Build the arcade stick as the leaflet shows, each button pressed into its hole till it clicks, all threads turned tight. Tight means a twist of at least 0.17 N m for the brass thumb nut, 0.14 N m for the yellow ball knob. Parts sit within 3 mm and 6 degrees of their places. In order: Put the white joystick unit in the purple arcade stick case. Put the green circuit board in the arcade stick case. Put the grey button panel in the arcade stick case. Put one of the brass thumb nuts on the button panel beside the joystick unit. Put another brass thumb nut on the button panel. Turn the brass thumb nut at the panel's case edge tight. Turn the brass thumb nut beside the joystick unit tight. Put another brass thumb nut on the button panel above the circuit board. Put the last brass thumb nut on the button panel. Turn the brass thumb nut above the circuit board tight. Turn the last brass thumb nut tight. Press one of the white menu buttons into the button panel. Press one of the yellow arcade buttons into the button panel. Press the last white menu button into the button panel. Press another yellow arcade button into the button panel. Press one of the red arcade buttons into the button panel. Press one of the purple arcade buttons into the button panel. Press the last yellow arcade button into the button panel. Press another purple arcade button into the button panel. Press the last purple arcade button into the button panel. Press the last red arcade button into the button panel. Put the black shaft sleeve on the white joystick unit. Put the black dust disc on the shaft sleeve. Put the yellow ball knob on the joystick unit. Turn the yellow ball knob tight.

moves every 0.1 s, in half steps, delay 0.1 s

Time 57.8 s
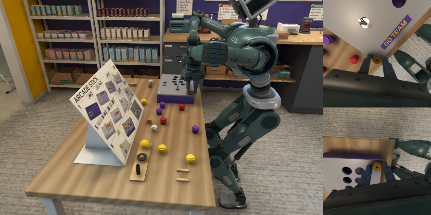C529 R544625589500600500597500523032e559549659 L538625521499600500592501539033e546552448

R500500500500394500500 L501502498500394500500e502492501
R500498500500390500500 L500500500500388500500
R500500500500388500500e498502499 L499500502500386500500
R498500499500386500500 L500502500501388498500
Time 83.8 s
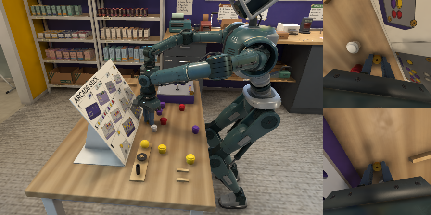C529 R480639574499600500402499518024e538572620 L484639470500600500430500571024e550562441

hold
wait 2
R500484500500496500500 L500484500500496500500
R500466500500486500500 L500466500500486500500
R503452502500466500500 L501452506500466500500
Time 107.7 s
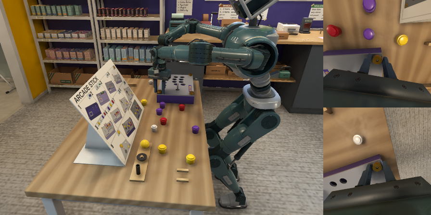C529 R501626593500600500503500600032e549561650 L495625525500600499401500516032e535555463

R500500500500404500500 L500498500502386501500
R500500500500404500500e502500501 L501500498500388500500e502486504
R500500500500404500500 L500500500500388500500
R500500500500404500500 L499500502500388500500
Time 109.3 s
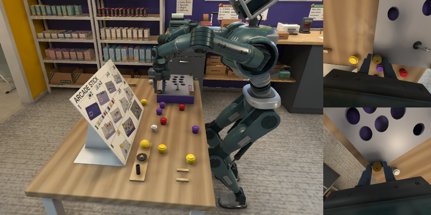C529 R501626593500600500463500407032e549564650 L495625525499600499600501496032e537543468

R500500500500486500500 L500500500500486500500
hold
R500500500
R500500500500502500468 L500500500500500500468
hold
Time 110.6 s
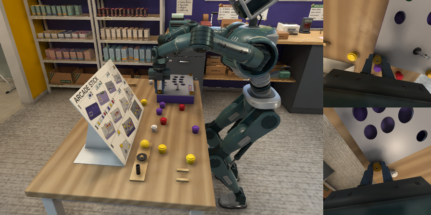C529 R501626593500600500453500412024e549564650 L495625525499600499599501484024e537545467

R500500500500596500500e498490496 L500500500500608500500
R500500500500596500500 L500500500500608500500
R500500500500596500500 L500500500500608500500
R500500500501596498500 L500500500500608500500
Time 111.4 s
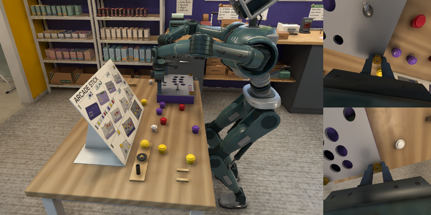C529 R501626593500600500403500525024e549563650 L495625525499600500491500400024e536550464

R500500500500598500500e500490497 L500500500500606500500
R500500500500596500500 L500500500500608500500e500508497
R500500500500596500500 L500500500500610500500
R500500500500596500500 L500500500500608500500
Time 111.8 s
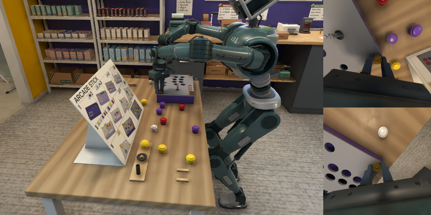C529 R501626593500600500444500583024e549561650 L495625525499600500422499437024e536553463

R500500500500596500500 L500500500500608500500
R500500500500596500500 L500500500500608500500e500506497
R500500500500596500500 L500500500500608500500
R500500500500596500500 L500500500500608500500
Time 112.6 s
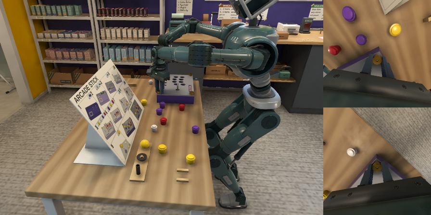C529 R501626592500600500572500570024e549559649 L495625525500600499436500577024e535557462

R500500500500554500500 L500500500500554500500
R500500500500538500500 L500500500500538500500
L500500500500516500500
hold
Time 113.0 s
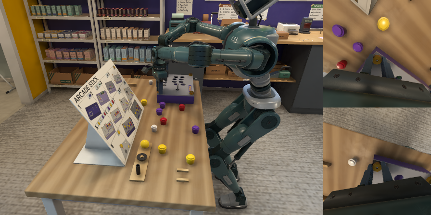C529 R501626592500600500593500538024e549558649 L495625525499600499470500595024e535558462

hold
R500500500500520500500 L500500500500516500500
R500500500500538500500 L500500500500532500500
R500500500498546499500 L500500500500540500500
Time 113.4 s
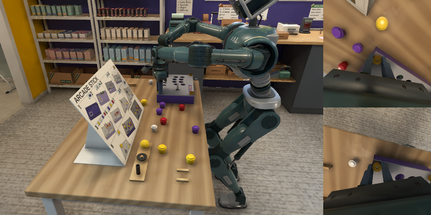C529 R501626592500600500596500528024e549558649 L495625525499600499478501597024e535558462

R500500500498544499500 L500500500500538500500
R499500502500528500500 L500500500500524500500
hold
hold
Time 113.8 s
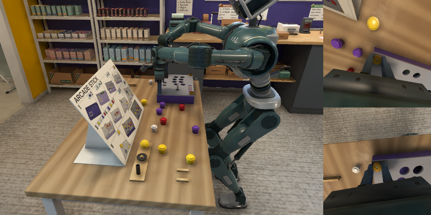C529 R501626592500600500600500504023e549558649 L495625525499600499498501600024e535558462

hold
hold
R500500500500518500500 L500500500500514500500
R500500500500538500500 L500500500500526500500
R500500500500546500500 L500500500500530500500
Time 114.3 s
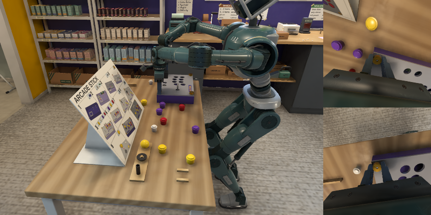C529 R501626593500600500600500490022e549557649 L495625525499600499508501600024e535559462

R500500500500542500500 L500500500500528500500
R500500500500528500500 L500500500500518500500
hold
hold
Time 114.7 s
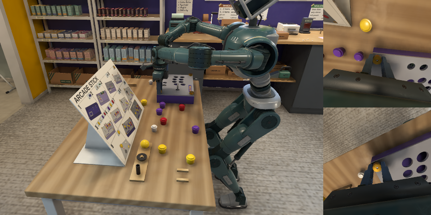C529 R501626593500600500596500471022e549557649 L495625525499600499521501598024e535559461

L500500500500518500500e500492503
Re500494497 L500500500500536500500
L500500500500544500500
L500500500500540500500
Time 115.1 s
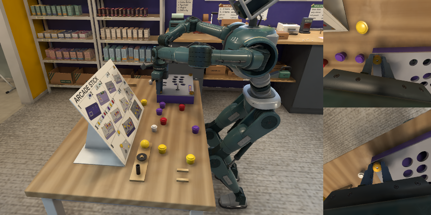C529 R501626593500600500596500471022e549556649 L495625525499600500541501591023e535558462

L500500500500526500500
hold
hold
R500500500500500500511 L500500500500502500511
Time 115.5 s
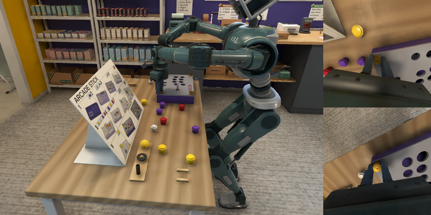C529 R501626593500600500596500471022e549556649 L495625525499600500550501586023e535559461

hold
hold
hold
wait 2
R500482500500496500500 L501484498500496500500
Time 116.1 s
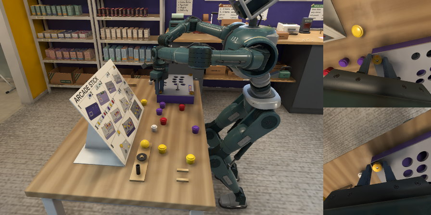C529 R501626593500600500596500471033e549556649 L495625525499600500551501586034e535559461

R496466499500488500500 L502466491500488500500
R478458493500468500500 L507462465500472500500
R456464488500448500500 L516468434500460500505
R432482480500438500500 L521480412500460500500
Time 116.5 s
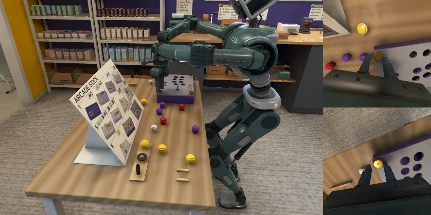C529 R498619592500600499599500487033e547554646 L497619520499600499538501592034e539556455

R419504477502434501500 L524488402500464500500
R428524481502434501500 L525496397500466500500
R447536486502440501500 L525498397498466499500e564506431
R472538493500452500500 L526500399500464497500e567506438
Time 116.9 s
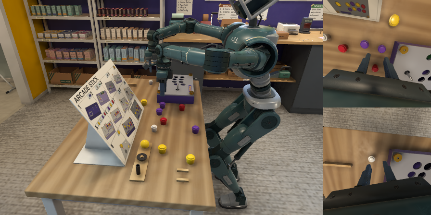C529 R483621588500600500594500534033e541560633 L502617498499600500512500599039e553557439

R487532497500468500500 L525500397501462498500
R496520499500482503500 L525500397500462500500
R498508499500492503500 L525500397498462499500
R500502500 L525500397498462499500
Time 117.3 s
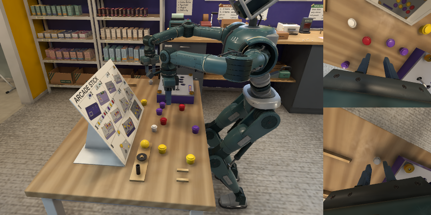C529 R480626587500600500584500554033e540563631 L507617476499600500483500599039e568561427

L524500399498462499500
L525500397500462500500
L525500397500462500500
L525500397498462499500
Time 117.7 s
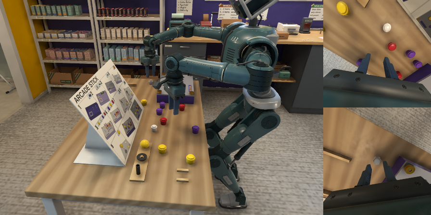C529 R480627587500600500584500554033e540563631 L513617454499600500456499590039e583566421

L525500397498462499500
L525502397497466500500
L525506397498470499500
L524508399500470500500
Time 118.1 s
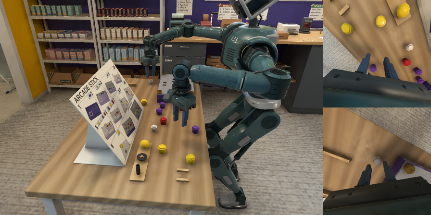C529 R480626587500600500584500554033e540563631 L518617432500600500434500575039e593570418

L524514399500466500500
L523522406497458500500
L520532419497452500500
L512532449500458500500e507508501
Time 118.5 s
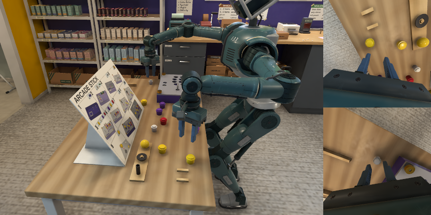C529 R480626587500600500584500554033e540563631 L522620413500600500418500557039e598571418

L506526477500470500500e502508501
L501516493499484502500e499504502
L500508497499492502500e500502503
hold
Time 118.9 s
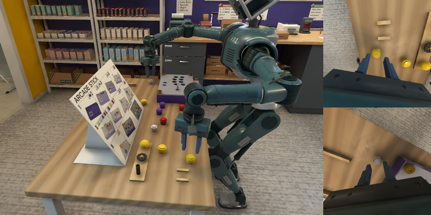C529 R480626587500600500584500554033e540563631 L524626406500600500407500537039e599573418

hold
hold
hold
hold
R500516500
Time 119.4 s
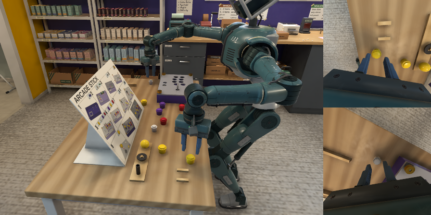C529 R480627587500600500584500554033e540563631 L524626406499600500406500535039e599573418

R500530500500498500500
R502536501
R500532500
R500518500
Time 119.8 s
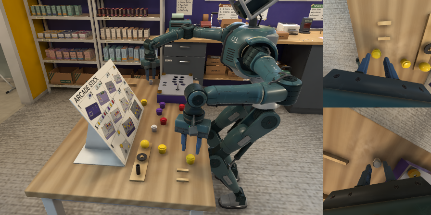C529 R480633587500600500584500554033e540566631 L524626406499600500406500535039e599573418

R500506500
hold
R500500500500500500467
hold
hold
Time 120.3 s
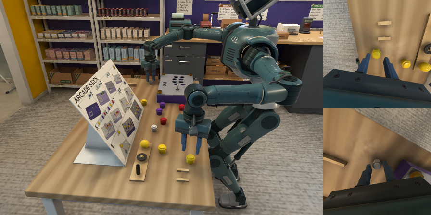C529 R480634587500600500584500554025e540567631 L524626406499600500406500535039e599573418

hold
hold
hold
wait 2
R500484500
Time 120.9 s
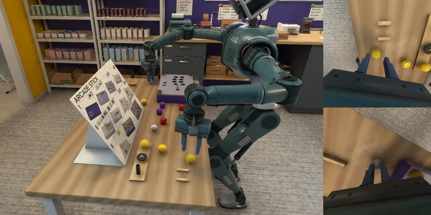C529 R480634587500600500584500554018e540567631 L524626406499600500406500535039e599573418

R501466498
R506444492
R515432484
R530432465
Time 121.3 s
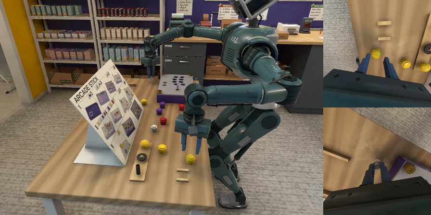C529 R482623585500600500584500554018e540561631 L524626406499600500406500535039e599573418

R546446447
R556464435
R560480430
R560494430
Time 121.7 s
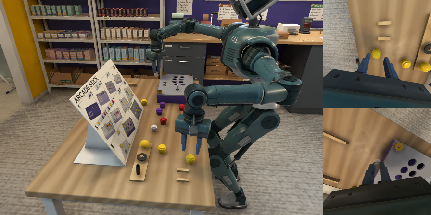C529 R493615572499600501584500554018e541555630 L524626406499600500406500535039e599573418

R555502436
R540508453
R525514471498500499500e499496489
R513512487
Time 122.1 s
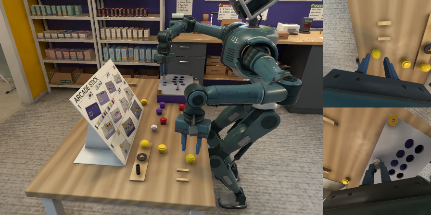C529 R502616562500600500584500554018e540554626 L524626406499600500406500535039e599573418

R505506494
hold
hold
hold
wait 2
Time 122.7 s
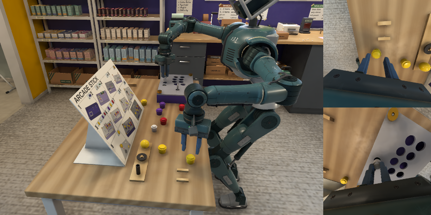C529 R503617561500600500584500554018e540554625 L524626406499600500406500535039e599573418

R500502500
R500506500
R500510500
R500512500
R500512500
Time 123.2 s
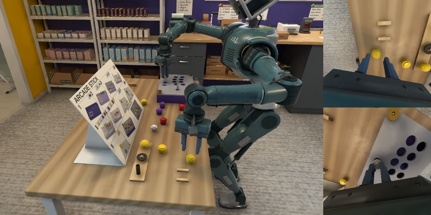C529 R503619561500600500584500554018e540555625 L524626406499600500406500535039e599573418

R500510500
R500510500
R500512500
R500512500
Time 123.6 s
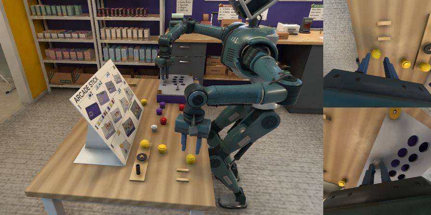C529 R503621561500600500584500554018e540556625 L524626406499600500406500535039e599573418

R501510498
R501510498
R500512500
R500512500
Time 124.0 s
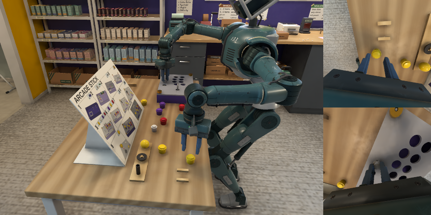C529 R503624561500600500584500554018e539557625 L524626406499600500406500535039e599573418

R500512500
R500510500
R500512500
R500514500
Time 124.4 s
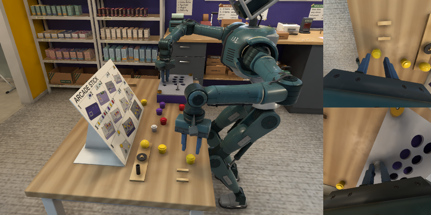C529 R503625561500600500584500554018e539558625 L524626406499600500406499535039e599573418

hold
hold
R500506500500500500510
R500502500500500500507
R500498500
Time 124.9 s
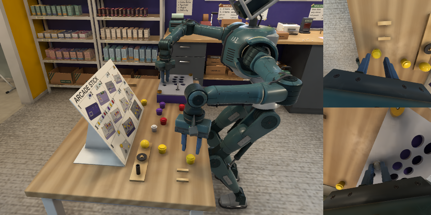C529 R503625561499600500584500554024e539558625 L524626406499600500406500535039e599573418

hold
hold
hold
R499482502 L503500500
R502464507 L504500501
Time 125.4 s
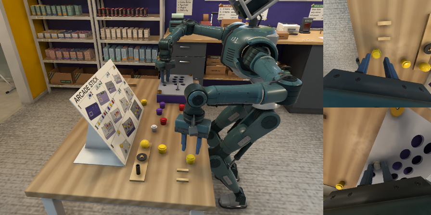C529 R503625561500600500584500554025e539557625 L524626406499600500406500535039e600573418

R515452530 L504498501500500497500
R531456558
R538466578 L502500501500500500500
R543478587 L502500501
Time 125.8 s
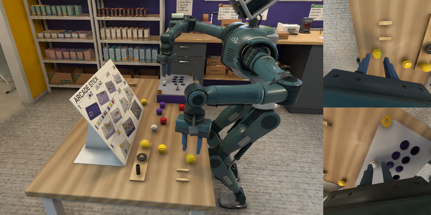C529 R506616567499600500584501554025e542553633 L525626406501600500406501535039e599573418

R546488590
R546494590
R546498590
R547500593
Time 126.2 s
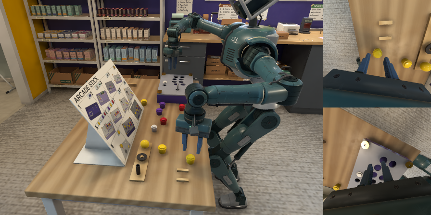C529 R517613589499600500584501554025e555552656 L525626406500600500406500535039e600573418

R547500593
R547500593
R546500590e580510566
R546500590e585512560
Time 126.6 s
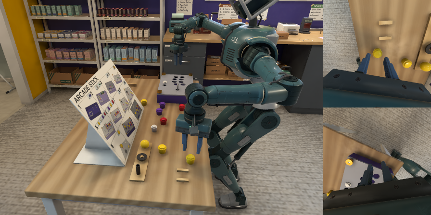C529 R527613608499600499584501554025e572554672 L525626406500600500406500535039e600573418

R546500590e589518552
R548500591
R547500593
R545500591
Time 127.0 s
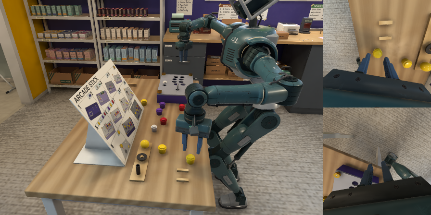C529 R537613628500600499584501554025e592560683 L525626406500600500406500535039e600573418

R546500590
R546500590
R545500589
R542500582501502498500
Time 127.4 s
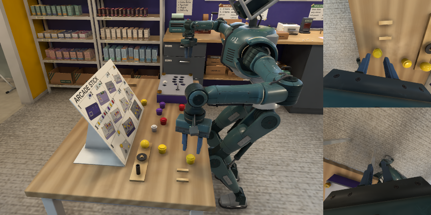C529 R546613645499600499584501554025e608566687 L525626406500600500406500535039e600573418

R533500564
R523500546
R510500523
R504500508
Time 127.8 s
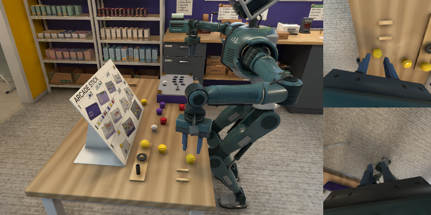C529 R554613660500600499584501554025e623572687 L525626406500600500406500535039e600573418

hold
hold
L499516502
L499530502
